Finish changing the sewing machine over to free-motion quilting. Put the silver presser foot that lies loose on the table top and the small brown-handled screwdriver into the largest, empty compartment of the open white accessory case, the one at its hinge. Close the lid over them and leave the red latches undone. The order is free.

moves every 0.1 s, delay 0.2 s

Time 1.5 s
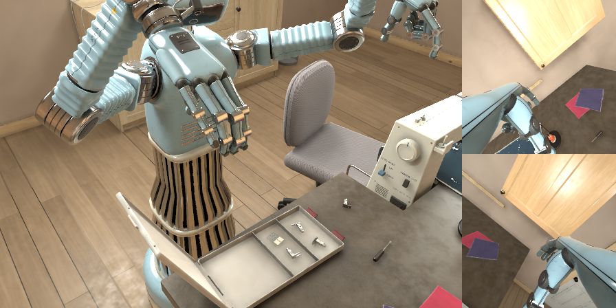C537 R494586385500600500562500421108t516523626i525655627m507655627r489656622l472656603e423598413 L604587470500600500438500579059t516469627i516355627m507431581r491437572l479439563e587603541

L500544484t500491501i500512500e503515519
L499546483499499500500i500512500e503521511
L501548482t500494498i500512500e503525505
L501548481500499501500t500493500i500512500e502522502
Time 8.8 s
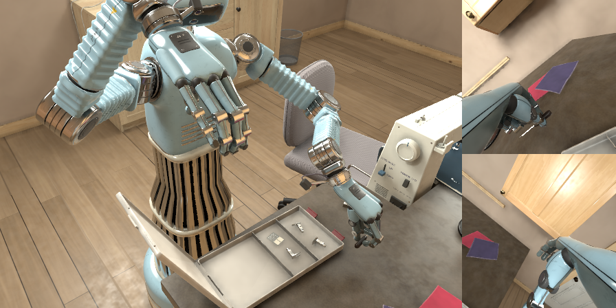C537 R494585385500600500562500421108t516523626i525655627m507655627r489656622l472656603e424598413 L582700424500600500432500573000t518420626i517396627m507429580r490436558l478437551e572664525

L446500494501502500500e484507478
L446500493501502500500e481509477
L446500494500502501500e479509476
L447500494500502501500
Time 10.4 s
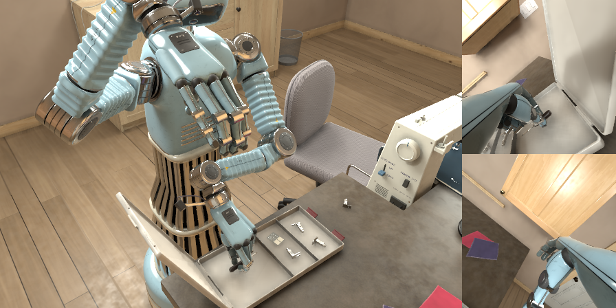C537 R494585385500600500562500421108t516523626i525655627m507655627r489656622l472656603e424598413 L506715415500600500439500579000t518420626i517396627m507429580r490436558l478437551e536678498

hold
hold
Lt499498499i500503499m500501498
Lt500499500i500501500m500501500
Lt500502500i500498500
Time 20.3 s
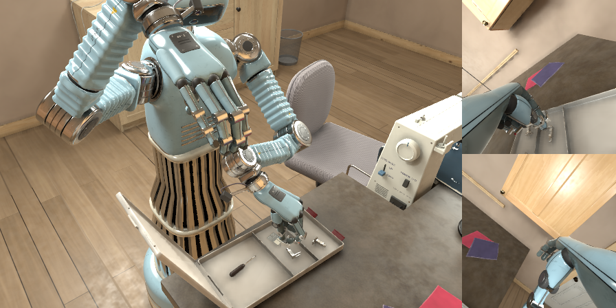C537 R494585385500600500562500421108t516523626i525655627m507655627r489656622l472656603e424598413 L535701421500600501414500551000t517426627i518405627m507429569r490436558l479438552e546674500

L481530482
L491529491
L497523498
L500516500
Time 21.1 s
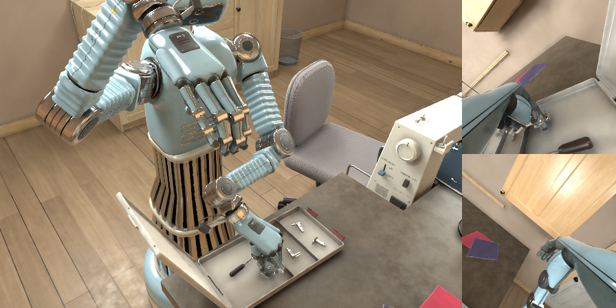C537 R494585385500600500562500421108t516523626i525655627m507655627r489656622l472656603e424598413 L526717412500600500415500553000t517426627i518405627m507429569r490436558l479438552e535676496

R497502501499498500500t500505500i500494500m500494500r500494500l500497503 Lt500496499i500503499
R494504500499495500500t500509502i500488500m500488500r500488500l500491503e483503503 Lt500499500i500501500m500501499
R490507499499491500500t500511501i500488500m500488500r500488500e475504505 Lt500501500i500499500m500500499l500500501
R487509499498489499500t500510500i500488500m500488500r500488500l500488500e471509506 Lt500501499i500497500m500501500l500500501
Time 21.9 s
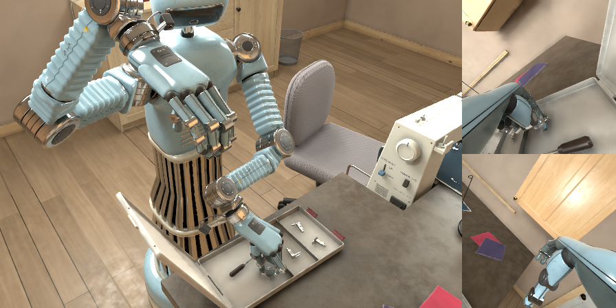C537 R487591384502600495578496438077t516539629i525633627m506633627r489634622l472636606e408604416 L526716412500600500415500553001t517430627i517395628m507430570r490436559l478438553e535677496

R484513498498485500500t500507500i500495500m500495500r500495500l500495500 L505469504500503500500t499519500i500483500m500500507e514490498
R484512498498486500500t500512500i500496500m500496500r500496500l500497500 L510461507500504500500t499513499m500500506r500500503l501500502e521488500
R484512498497486500500t500501500i500498500m500499500l500497500 L521464514501506500500t500502498m500500503l501500502e529491509
R483513499497486500500t500506501i500494500m500496500 L529471522501507500500t500498499l501500502e536495520
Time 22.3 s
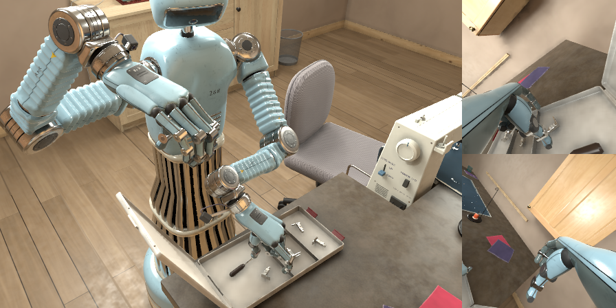C537 R479597383505599491590492457060t516548628i525625627m506625627r489625622l472628606e398610420 L528704413500600499417500556044t516459629i516366628m507431580r490437565l479439558e541673496

R484512498497486499500t500502500i500499500m500499500 L535478526500510500500r500500503l501500502e541496530
R484513498498486500500t500509500i500495500m500497500 L538483528500512500500l501500502e543496539
R484513498498486501500t500502499i500502500m500501500 L539486529501512500500t500499500r500500503l501500502e540493544
R484513499497485500500t500501500i500499500m500499500 L539487530501511500500r500500502l501500502e537490546
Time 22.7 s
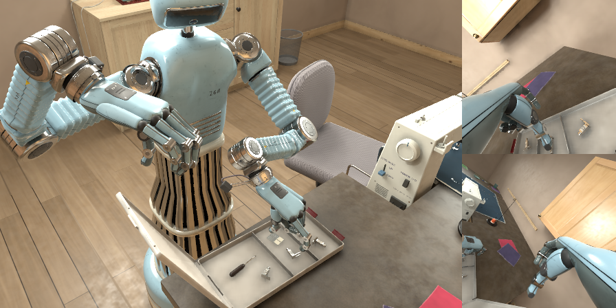C537 R472603381509599488597489479052t516553628i525621627m506623627r489624622l472627606e394617422 L542694424500600499427500568043t516458628i516365628m507431581r491437569l479440561e558671509

R483513499497485500500t500499500i500503500m500501500 L539486530500510500500r500500502
R484514498498486501500 L539486530500510500500
R484513498498486501500 L540486529500510500500
R484513498497485500500 L540487530500510500500
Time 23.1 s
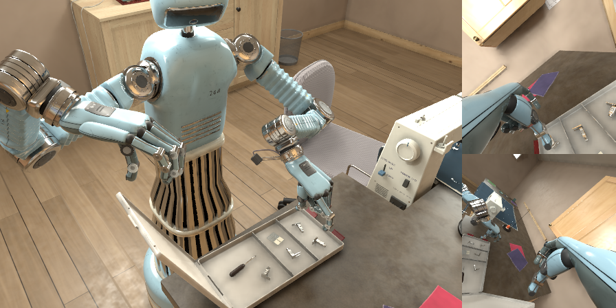C537 R465608380513598485599487502051t516555628i525622627m506623627r489624622l472627606e394623421 L559688437500600500439500579043t516457628i516365628m507431581r491437572l479440563e573666531

R484513498497485500500 L539487530500510500500e519472555
R484513498497486501500e502499499 L539487530500510500500e514468553
R484513498497486501500e499493501 L539487529500509500500e509466551
R483513498497485501500e498491501 L539487530500509500500e504465548
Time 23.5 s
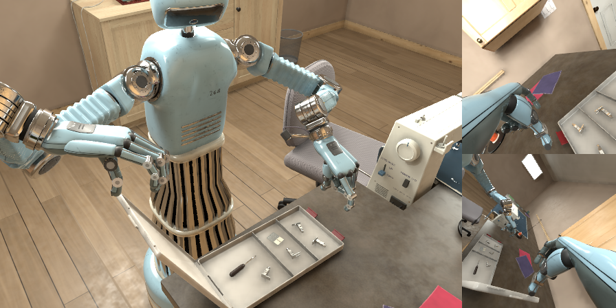C537 R458614379518597483596487525052t516555628i525623627m506623627r489624622l472627606e395626421 L577682451500600500453500588043t516457628i516365628m507431581r491437572l479440563e581654555

R484512498498486501500e500490500 L539487530500510500500
R487510498498488501500e500490501 L539487529500510500500
R490507499498491500500e500492500 L538486528500509501500
R493505499498494500500e500494500 L535487526500509501500
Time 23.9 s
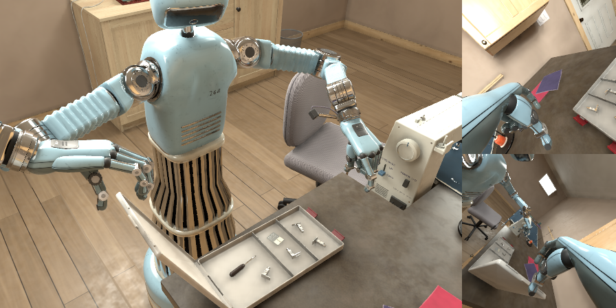C537 R451619378521596484589488545052t516555628i525623627m506623627r489624622l472627606e395622421 L594676464500600500467500594043t516457628i516365628m507431581r491437572l479440563e581638575

R496503500e501499499 L527490520500507500500
Re501501499 L518493514500504499500
L509497507500502500500
hold
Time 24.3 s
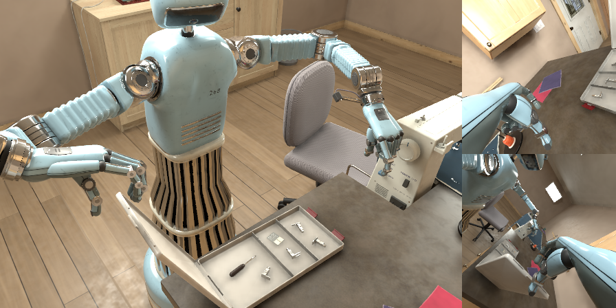C537 R449621378522596483586489550052t516555628i525623627m506623627r489624622l472627606e395621421 L606671473500600500477500597043t516457628i516365628m507431581r491437572l479440563e580629582

hold
hold
R504505498e499498500
R509512497e497499501
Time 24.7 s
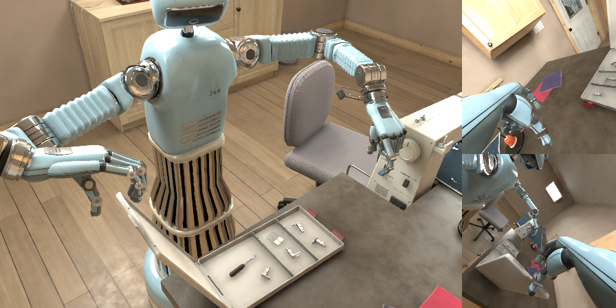C537 R449621378522596483586489550052t516555628i525623627m506623627r489624622l472627606e395621421 L607671473500600500477500597043t516457628i516365628m507431581r491437572l479440563e580629582

R513520496e498506501
R517526496
R516526499
R511523502
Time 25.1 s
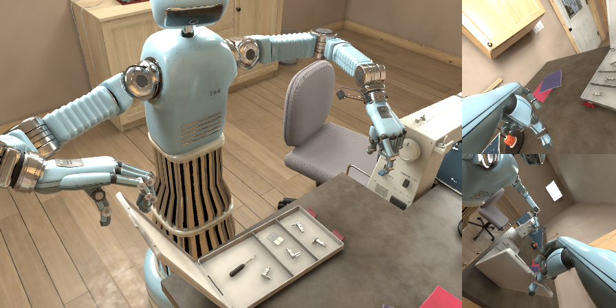C537 R455629376522596483586489550052t516555628i525623627m506623627r489624622l472627606e395623421 L607671473500600500477500597043t516457628i516365628m507431581r491437572l479440563e580629582

R507517504
R506511504500500500500
R510502507500500501500
R516492511500500502500
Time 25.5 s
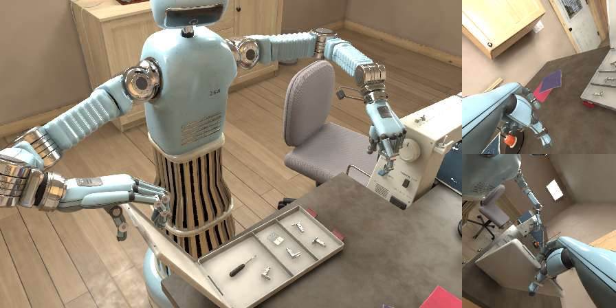C537 R459637377522596483586489550052t516555628i525623627m506623627r489624622l472627606e393629422 L607671473500600500477500597043t516457628i516365628m507431581r491437572l479440563e580629582

R525484517499499503500
R534481523498499504500
R540482527498499505500e512489492
R543483529498498505500e517489490
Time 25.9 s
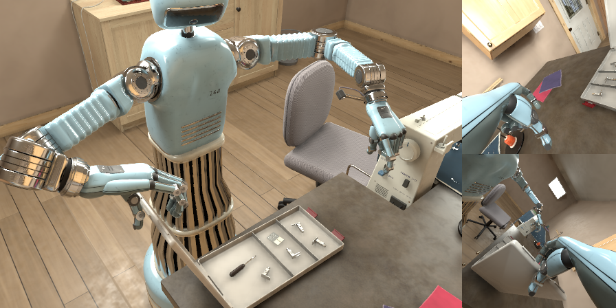C537 R469632384517597482586495550052t516555628i525623627m506623627r489624622l472627606e396627420 L607671473500600500477500597043t516457628i516365628m507431581r491437572l479440563e580629582

R544486529499498504500e521492489
R545490530499499504500
R545494530498499505500
R545498530497498506500
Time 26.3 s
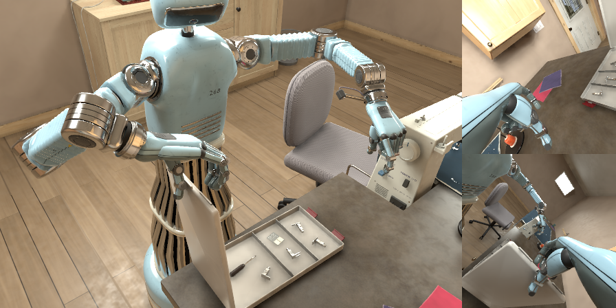C537 R488626397508598480585504552052t516555628i525623627m506623627r489624622l472627606e405622415 L607671473500600500477500597043t516457628i516365628m507431581r491437572l479440563e580628582

R545503530497498506500
R545508530498499505500
R544512530498499505500
R543516529497499506500
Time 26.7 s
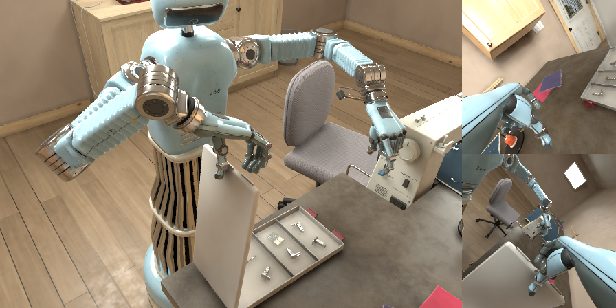C537 R508627410499597475583515554052t516555628i525623627m506623627r489624622l472627606e422620410 L607671473500600500477500597043t516457628i516365628m507431581r491437572l479440563e580628582

R542520528497499506500
R541524527498499506500
R539527526498499506500
R538530525498499505500
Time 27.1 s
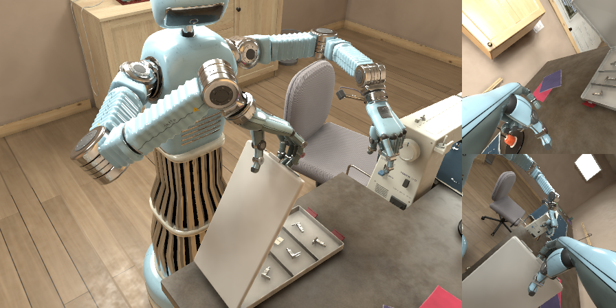C537 R526636422489595471580526554052t516555628i525623627m506623627r489624622l472627606e441620409 L607671473500600500477500597043t516457628i516365628m507431581r491437572l479440563e580628582

R536533524497500505500
R534535523497500505500e536507508
R532538522498500506500e532507509
R530540520497501506500e533511512
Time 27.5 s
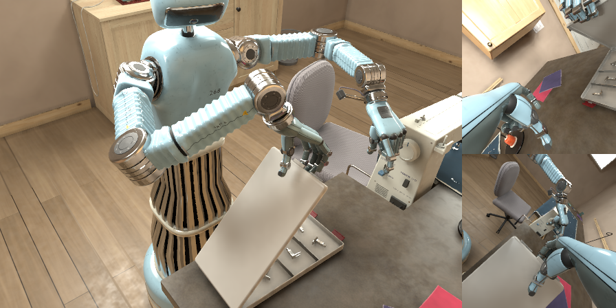C537 R542650433480592468577536553052t516555628i525623627m506623627r489624622l472627606e458623412 L607671473500600500477500597043t516457628i516365628m507431581r491437572l479440563e580629582

R527543518497501505500e531515513
R525545517497500505500
R522547515497500505500
R520548513497501506500
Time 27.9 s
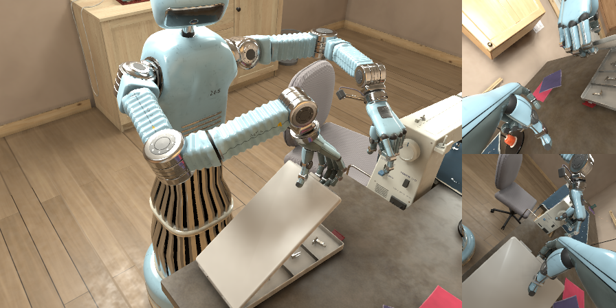C537 R553669441470589464573545551052t516555628i525623627m506623627r489624622l472627606e472628418 L607671473500600500477500597043t516457628i516365628m507431581r491437572l479440563e580629582

R518551512496501508500
R516551510494501509500
R512547508494501509500
R508540505495501508500
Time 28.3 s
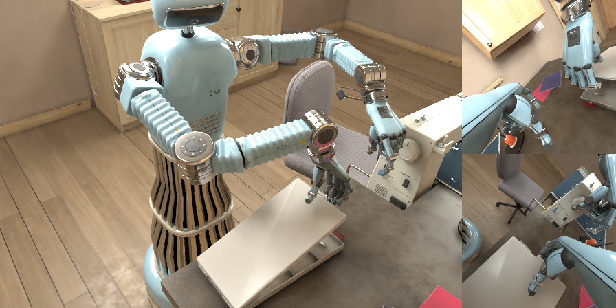C537 R561690447459582459567557547052t516555628i525623627m506623627r489624622l472627606e485635428 L607671473500600500477500597043t516457628i516365628m507431581r491437572l479440563e580629582

R504530502496500505500
R502520501497500503500
R501510500
R500503500
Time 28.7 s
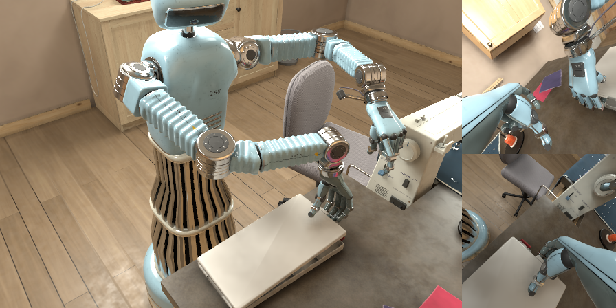C537 R564703448451575455561566543052t516555628i525623627m506623627r489624622l472627606e493639436 L607671473500600500477500597043t516457628i516365628m507431581r491437572l479440563e580629582

hold
R499500500
R500500500500500500500
R502500502498500503500
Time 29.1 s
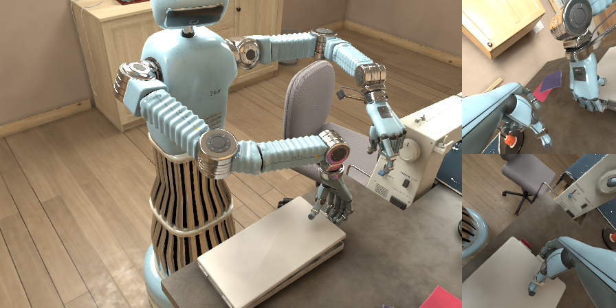C537 R564704448451574455561566543052t516555628i525623627m506623627r489624622l472627606e493640436 L607671473500600500477500597043t516457628i516365628m507431581r491437572l479440563e580629582

R505500504497500505500
R506500505
R505500504499501501500
R503502502
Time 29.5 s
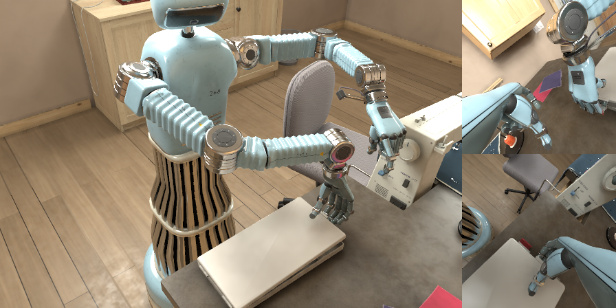C537 R565704450447571453558570541052t516555628i525623627m506623627r489624622l472627606e497639441 L607671473500600500477500597043t516457628i516365628m507431581r491437572l479440563e580629582

R503503502
R502504502
R502505502
R502505502
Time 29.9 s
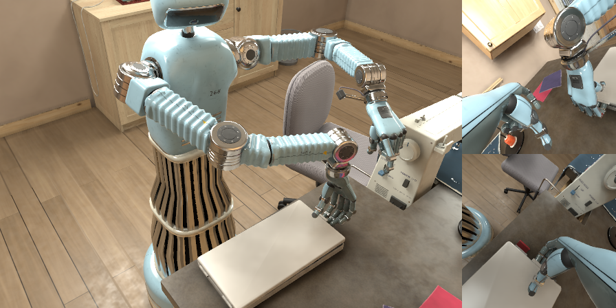C537 R567706451447570453558571540052t516555628i525623627m506624627r489624622l472627606e499639444 L607671473500600500477500597043t516457628i516365628m507431581r491437572l479440563e580629582

R502505502
R501505502
R501504501
R502503501
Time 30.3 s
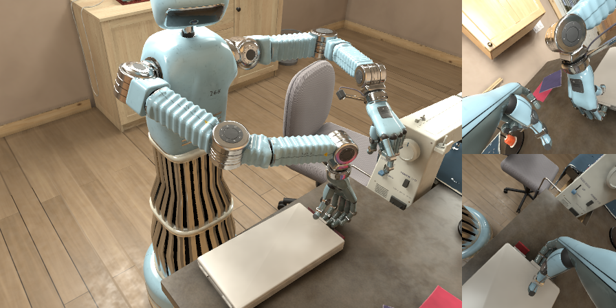C537 R568708451447570453558571540052t516555628i525623627m506624627r489624622l472627606e500640446 L607671473500600500477500597043t516457628i516365628m507431581r491437572l479440563e580629582

R503501502
R507498505
R509495507
R507486506
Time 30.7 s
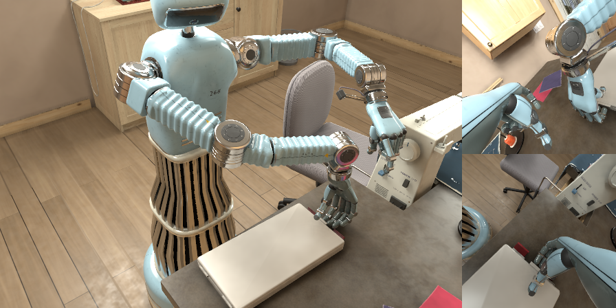C537 R570709453447570453558571540052t516555628i525623627m506624627r489624622l472627606e502640448 L607671473500600500477500597043t516457628i516365628m507431581r491437572l479440563e580629582

R504476504
R498466504e498482490
R492459505e494479483
R484458505e488481478
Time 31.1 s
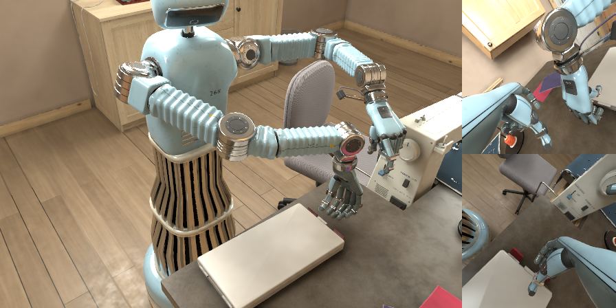C537 R571699455447570453558571540052t516555628i525623627m506624627r489624622l472627606e503634448 L607671473500600500477500597043t516457628i516365628m507431581r491437572l479440563e580629582

R477460504
R474461504
R475462505
R479468504
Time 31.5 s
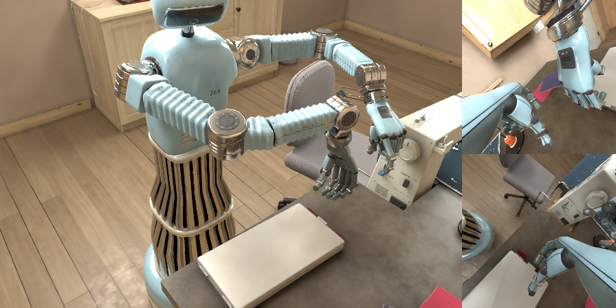C537 R563681457448571452559570540052t516555628i525623627m506624627r489624622l472627606e497627438 L607671473500600500477500597043t516457628i516365628m507431581r491437572l479440563e580629582

R484477503
R491488501
R496496500
R499499500
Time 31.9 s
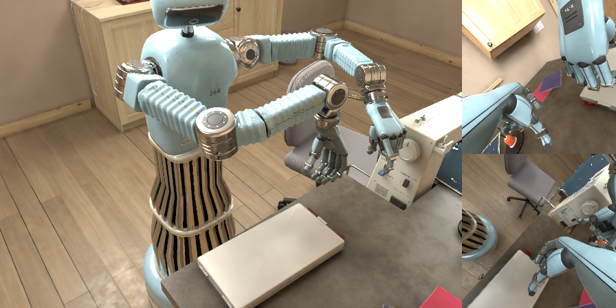C537 R556671458447571453559570540052t516555628i525623627m506624627r489624622l472627606e493623433 L607671473500600500477500597043t516457628i516365628m507431581r491437572l479440563e580629582

hold
hold
hold
hold
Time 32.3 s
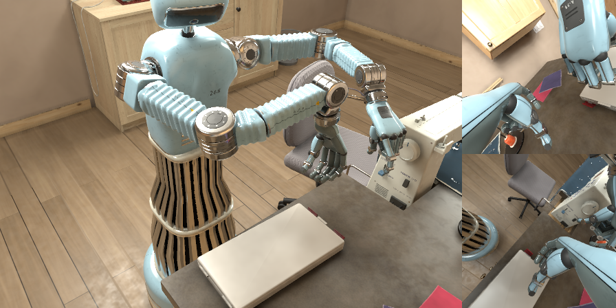C537 R556671458447570453558571540052t516555628i525623627m506624627r489624622l472627606e493623433 L607671473500600500477500597043t516457628i516365628m507431581r491437572l479440563e580629582

hold
hold
hold
hold
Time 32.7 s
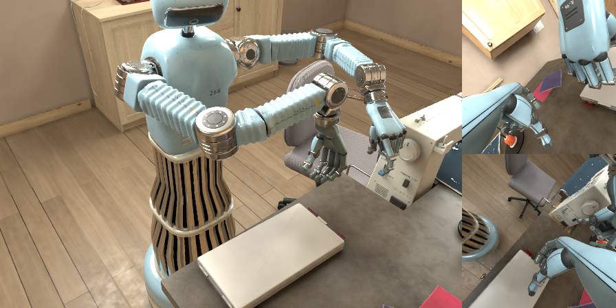C537 R556671458447570453558571540052t516555628i525623627m506624627r489624622l472627606e494623434 L607671473500600500477500597043t516457628i516365628m507431581r491437572l479440563e580629582

hold
hold
hold
hold
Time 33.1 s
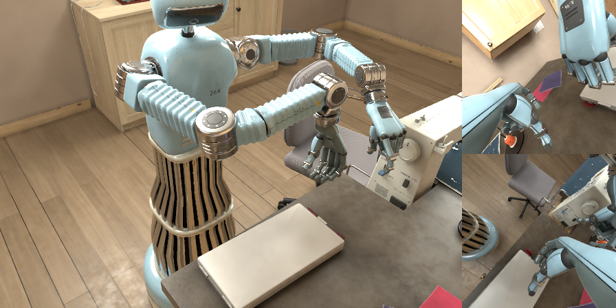C537 R556671458447570453558571540052t516555628i525623627m506624627r489624622l472627606e494623434 L607671473500600500477500597043t516457628i516365628m507431581r491437572l479440563e580629582

done
